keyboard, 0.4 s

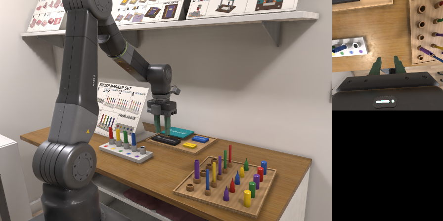R -29 363 1006, -1 100 0, 78 1 -62, 36. Base. Camera 529, -1 27 96, 100 4 0

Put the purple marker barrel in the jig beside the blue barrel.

> d63 f1 s69
